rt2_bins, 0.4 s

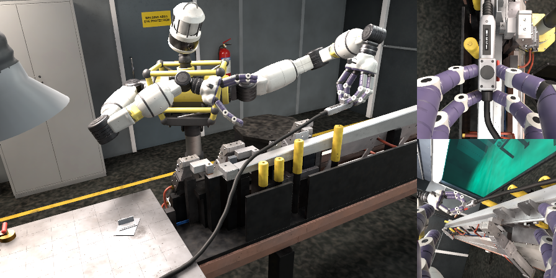R 382 365 447, 11 96 -27, 46 -29 -84, 202, tips 29 -117 235, 29 117 235, -29 117 234, -29 -116 235. L 251 897 407, 20 -28 -94, -83 -56 -1, 27, tips 29 27 234, 29 -26 234, -29 -21 233, -29 24 233. Camera 1993 412 938, -91 -14 -40, -13 99 -5

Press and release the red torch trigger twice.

0 131 149 124 128 128 128 0 128 128 128 128 128 128 128 128 128 128 128 128 154 72 161 126 122 140 239 128 128 128 128 128 128 128 128 128 128 128 128
